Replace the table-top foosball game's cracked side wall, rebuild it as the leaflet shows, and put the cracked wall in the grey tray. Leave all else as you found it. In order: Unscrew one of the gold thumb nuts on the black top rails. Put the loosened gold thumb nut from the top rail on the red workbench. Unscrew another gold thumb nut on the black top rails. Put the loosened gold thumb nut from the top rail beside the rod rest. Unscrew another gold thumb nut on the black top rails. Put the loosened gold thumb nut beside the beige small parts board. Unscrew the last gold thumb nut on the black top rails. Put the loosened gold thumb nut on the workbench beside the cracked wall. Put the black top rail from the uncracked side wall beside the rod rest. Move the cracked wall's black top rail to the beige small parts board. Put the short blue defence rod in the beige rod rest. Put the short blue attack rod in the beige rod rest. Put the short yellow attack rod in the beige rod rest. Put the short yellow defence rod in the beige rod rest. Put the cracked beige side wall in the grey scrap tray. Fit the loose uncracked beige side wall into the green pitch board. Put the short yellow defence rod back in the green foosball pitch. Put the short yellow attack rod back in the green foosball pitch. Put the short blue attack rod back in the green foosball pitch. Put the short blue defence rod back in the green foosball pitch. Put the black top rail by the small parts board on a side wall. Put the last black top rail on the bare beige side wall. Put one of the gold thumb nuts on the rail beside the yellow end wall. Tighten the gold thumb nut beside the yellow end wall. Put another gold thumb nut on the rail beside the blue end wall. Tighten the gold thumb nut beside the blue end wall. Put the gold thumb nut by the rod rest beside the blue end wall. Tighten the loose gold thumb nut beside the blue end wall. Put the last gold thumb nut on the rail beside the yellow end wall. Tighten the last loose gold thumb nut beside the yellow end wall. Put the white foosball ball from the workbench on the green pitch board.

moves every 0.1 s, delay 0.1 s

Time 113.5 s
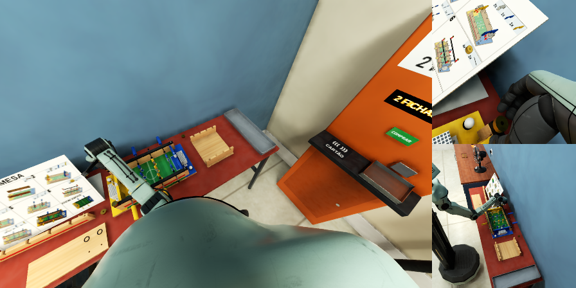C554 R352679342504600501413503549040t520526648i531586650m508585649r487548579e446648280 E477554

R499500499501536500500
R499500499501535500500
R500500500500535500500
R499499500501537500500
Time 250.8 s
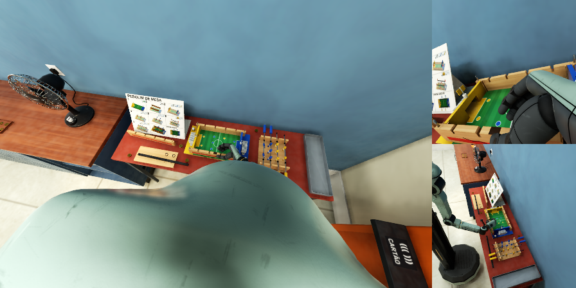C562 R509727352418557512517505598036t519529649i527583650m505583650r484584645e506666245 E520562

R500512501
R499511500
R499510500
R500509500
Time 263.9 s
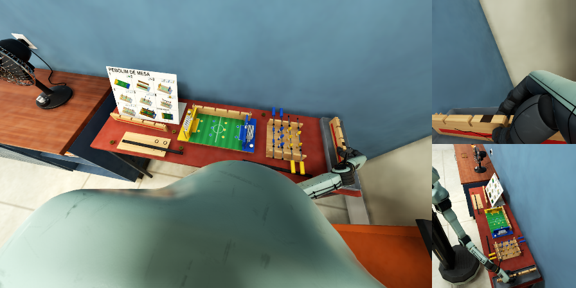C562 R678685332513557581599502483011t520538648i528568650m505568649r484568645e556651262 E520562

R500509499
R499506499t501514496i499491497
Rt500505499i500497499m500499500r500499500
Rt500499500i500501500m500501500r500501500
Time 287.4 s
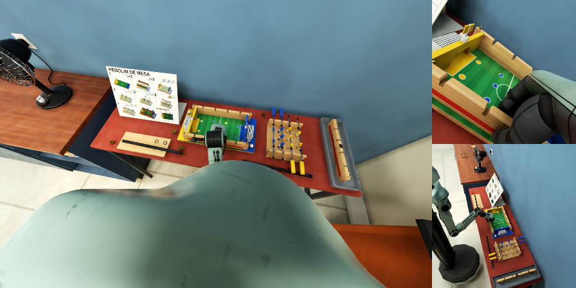C562 R502684354500600498522502597014t519536649i530569650m507569650r486552567e505666244 E520562

Rt500493500i500509500m500510500r500499503
Rt501491500i500513499m500513499r501497507
Ri500512500m500511500r501497508
Rt501497500r501498508
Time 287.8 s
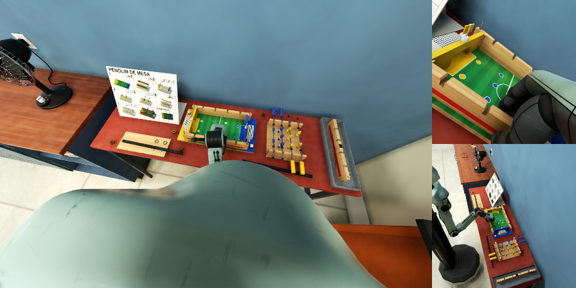C562 R502684354500600498522502597032t519529648i530579650m507580649r486549572e505666244 E520562

Rt500501500r500500506
R500495500m501501500r500500504
R500488500i501500500
R500483500
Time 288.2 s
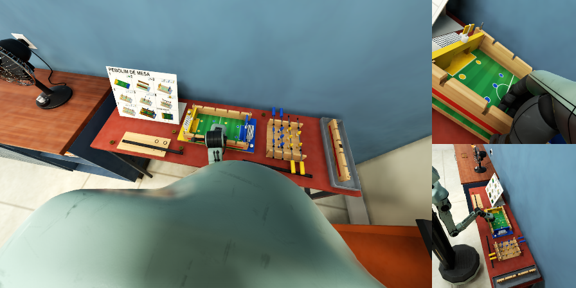C562 R502682354500600498522502597037t519528648i530584650m508584650r487549579e505666245 E520562

R500483500
R500488500
R500495500
hold
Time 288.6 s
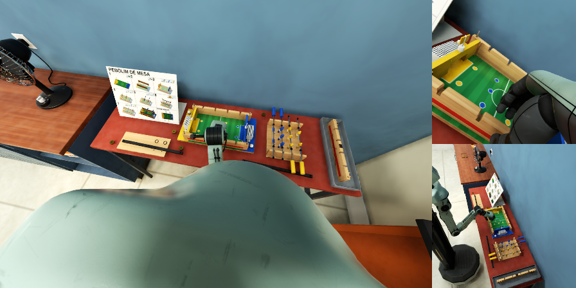C562 R502676354500600498522502597036t519528648i531584650m508584650r487548579e505666248 E520562

hold
R500499500
R500496500e500497501
R500491500e500491500
R500486500e500485500
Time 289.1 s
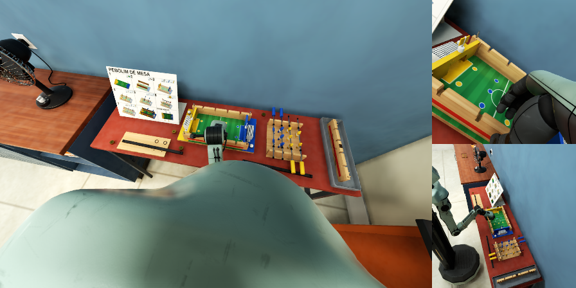C562 R502676353500600498522502597036t519528648i531584650m508584650r487548579e505666248 E520562

R500481500e500481500
R500477500e500479502
R500475500e500479503
R500475500e500479503
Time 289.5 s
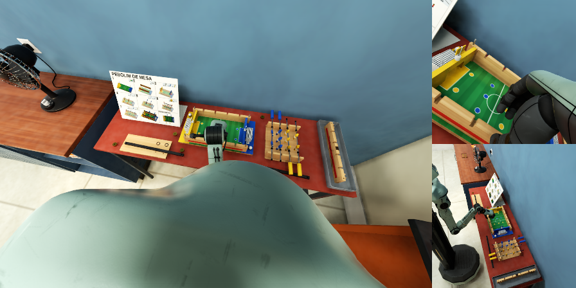C562 R502675354500600498522502597036t519528648i531584650m508584650r487548579e505665249 E520562

R500478500e500479501
R500480500e500479500
R500480500e500479500
R500481500e500480500
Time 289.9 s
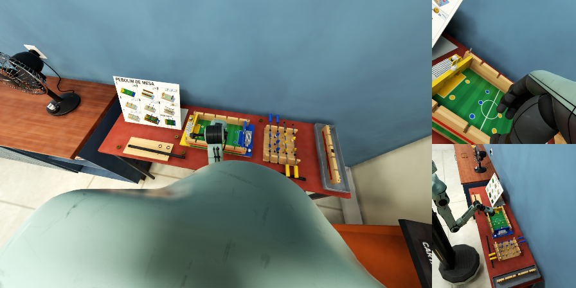C562 R502674354500600498522502597036t519528648i531584650m508584650r487548579e505665249 E520562

R500480500e500481500
R500481500e500480500
R500480500e500480500
R500480500e500480500
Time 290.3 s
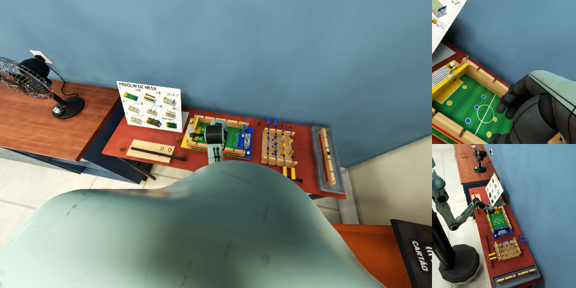C562 R502675354500600498522502597036t519528648i531584650m508584650r487548579e505665249 E520562

R500479500e500480500
R500480500e500480500
R500481500e500480499
R500481500e500480500
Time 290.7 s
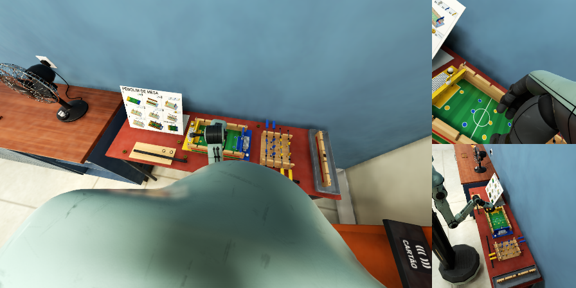C562 R502674354500600498522502597036t519528648i531584650m508584650r487548579e505665249 E520562

R500481500e500480500
R500480500e500480500
R500482500e500480499
R500486500e500480496
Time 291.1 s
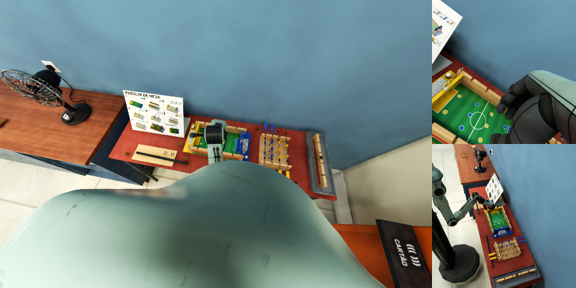C562 R502675354500600498522502597036t519528648i531584650m508584650r487548579e505665249 E520562

R500492500e500486496
R500497500
hold
hold
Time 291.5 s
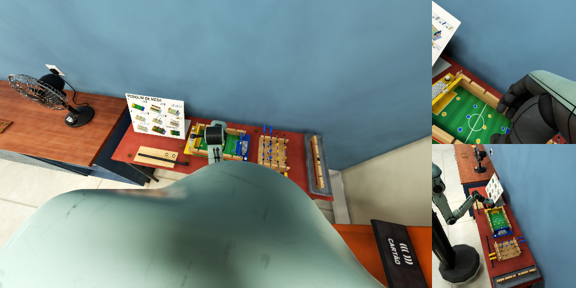C562 R502677354500600498522502597036t519528648i531584650m508584650r487548579e505666248 E520562

hold
hold
R509495499
R518492499500501500500t500501500i500497500m500499500
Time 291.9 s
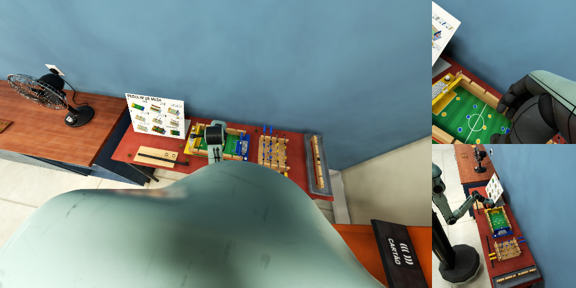C562 R504676354500600498522502597036t519528648i531584650m508584650r487548579e505666248 E520562

R523496499499505500500t500504500i500494500m500496500
R526503498499510501500
R532509497499515501500t500504500i500496499m500496500
R538513495498518501500t500503500i500498499m500496500
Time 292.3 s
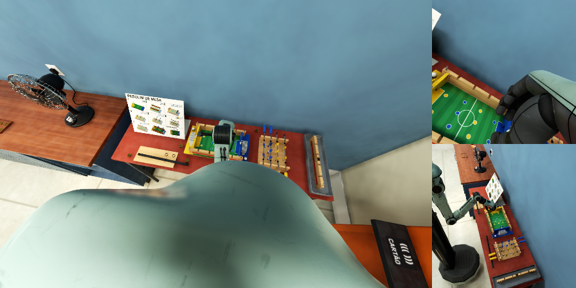C562 R516676352498600497536504593028t520532648i531578650m508580650r487548579e505666248 E520562

R545515495498518502500t500501500i499498500m500499500
R549517497499518502500t500508498i499495499m500497499r500500498
R550519497499519501500t500501500i500500501m500499500r500500501
R550520497498519500500t500504499i500499499m500497499r500500499
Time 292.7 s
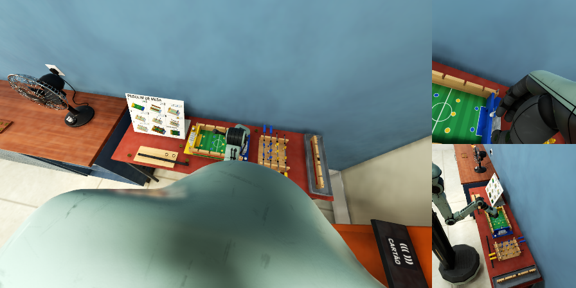C562 R536684350493600496560508579019t520538647i530574649m508577649r487548579e506666248 E520562

R551519496498518500500t501510498i499496499m499494499r500500497
R552518496499518501500t500498500i500501500m500501500r500500501
R551518497499519501500t499496501m500502501r500500502
R551519498498519500500t499493502i501504501
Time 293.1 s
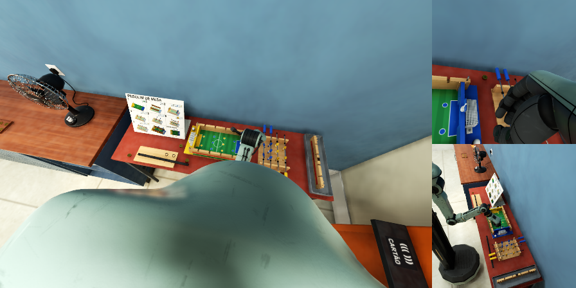C562 R559693347489599495580512559018t520538647i530575649m508576649r487548579e509666253 E520562

R552519499498518500500
R551520499498518501500
R550519498498518500500
R549518497498518500500
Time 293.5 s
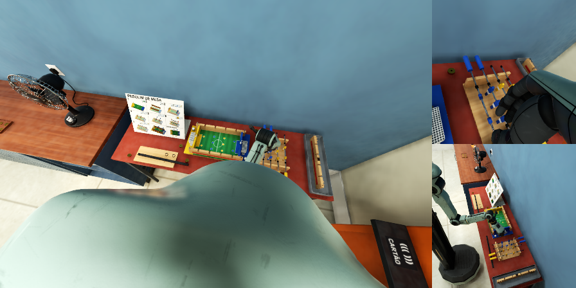C562 R578701346485599495591515538022t519535649i531577650m508577650r487549580e514665259 E520562

R550518497499519500500
R551518497499519500500
R551517496498518501500
R550515496498518501500
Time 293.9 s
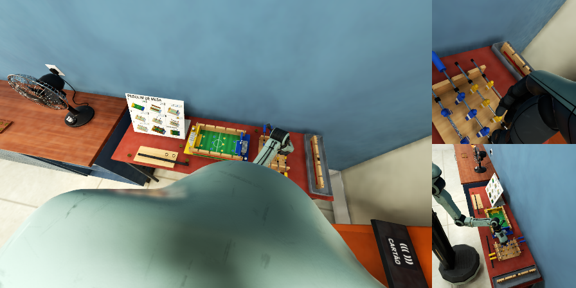C562 R603710343481598498598519507022t519535649i531577650m508577650r487549580e526660271 E520562

R544513497499518500500
R537512498499518500500
R533515498499514500500
R531518498499508499500
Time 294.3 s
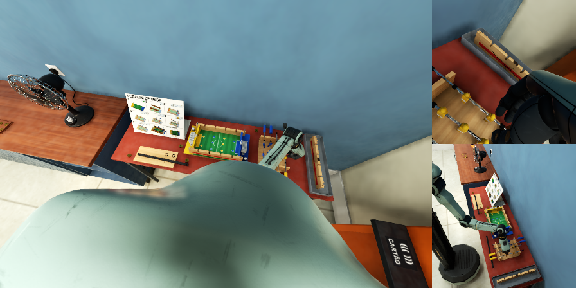C562 R620716341479598501596521482022t519535649i531577650m508577650r487549580e538654280 E520562

R519521499499503499500
R507521501500501499500
R500513501
hold
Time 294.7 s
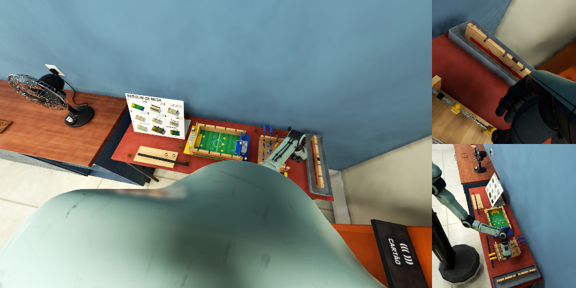C562 R624724341479598501596521479022t519535649i531577650m508577650r487549580e542651282 E520562

hold
hold
R498507501
R497513502500501500500
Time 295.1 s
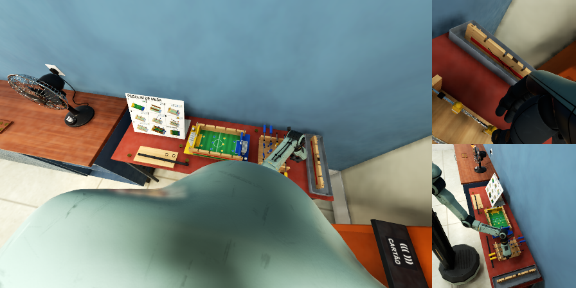C562 R624725341480598501596520479022t519535649i531577650m508577650r487549580e542651282 E520562

R496516502
R497515501
R497513500
R498509500
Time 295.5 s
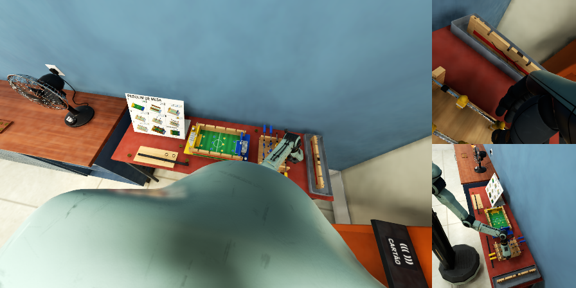C562 R623732342480598501596520478022t519535649i531577650m508577650r487549580e543651283 E520562

R499505500
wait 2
Rt500502500i500499500m500499500
Rt500505500i500496500m500496500
hold
